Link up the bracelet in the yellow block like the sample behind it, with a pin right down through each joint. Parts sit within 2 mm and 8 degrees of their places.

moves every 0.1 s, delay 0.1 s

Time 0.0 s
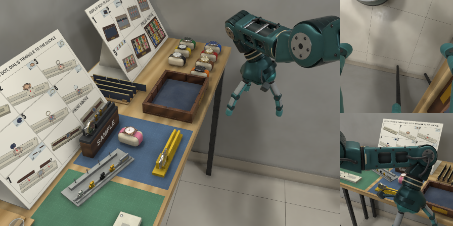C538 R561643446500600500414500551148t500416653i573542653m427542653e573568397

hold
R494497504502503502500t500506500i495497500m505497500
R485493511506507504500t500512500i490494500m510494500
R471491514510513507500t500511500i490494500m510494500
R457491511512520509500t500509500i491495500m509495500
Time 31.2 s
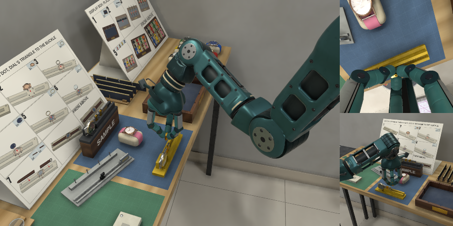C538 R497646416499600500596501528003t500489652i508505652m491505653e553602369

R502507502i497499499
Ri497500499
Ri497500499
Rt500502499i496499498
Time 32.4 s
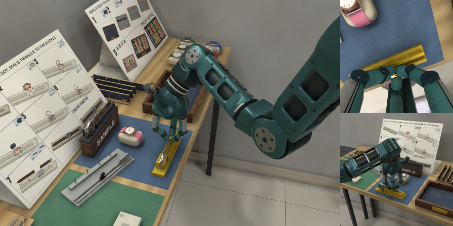C538 R500651418500600500596500529003t500489652i508505652m491505653e554602369

Ri497500499
Ri497500499
Ri497500499
R500501500i497500499
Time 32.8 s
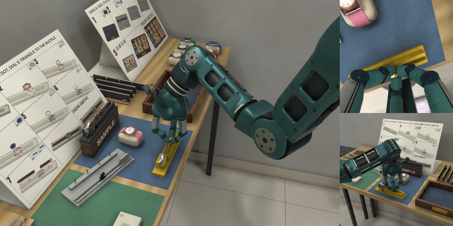C538 R500652418500600500596500529004t500489652i508505653m491505653e554602369

R500502500i497500499
R500503499i497500499
R500503498i497500498m506497496
R500502497i497500498
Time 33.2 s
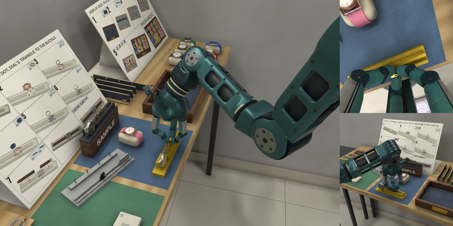C538 R500652418500600500596500529004t500489652i508505653m491505653e554602369

R499501497i497500499
R499501497i497500499m505497497
R499500496i497500499
R499500496i496499499
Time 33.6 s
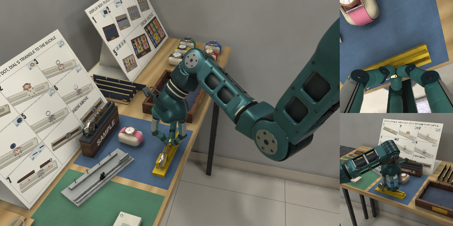C538 R500653416500600500596500529003t500489652i508505652m492505652e554603368

Ri496499499
Ri496499498
hold
hold
R500500499500500500500
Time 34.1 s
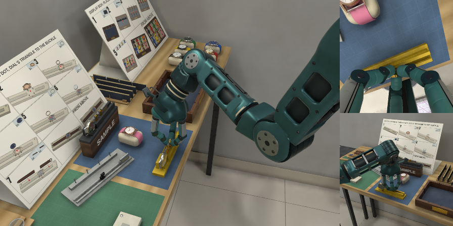C538 R500653416500600500596500529004t500489652i508505653m492505652e555603367

hold
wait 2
R500500500
hold
hold
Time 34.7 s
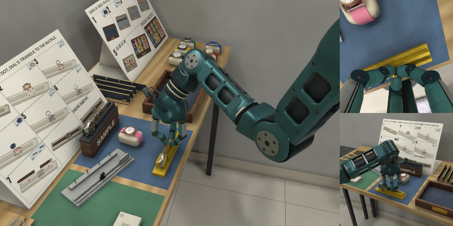C538 R500653416500600500596500529004t500489653i508505652m492505652e555603367

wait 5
Ri497499499m504498498
Rt500501500i499500500m501499500
Rt500499500i501500500m499500500
Ri501501500m499501500
Rt500498500i502501500m498501500
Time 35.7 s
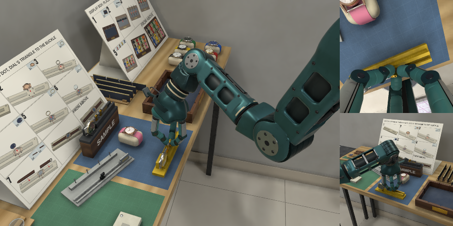C538 R500653416500600500596500529004t500489653i509505653m491505652e554603367

Rt500497500i502501500m498501500
Rt500496500i503502500m497502500
Ri503502500
Rt500499500
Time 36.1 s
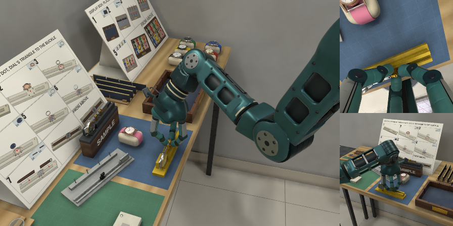C538 R500653416500600500596500529010t500485653i511506652m489506652e555603367

Rm498501500
hold
hold
R499499498506499498500t500499500i502501500m498501500
R498498496513499496500
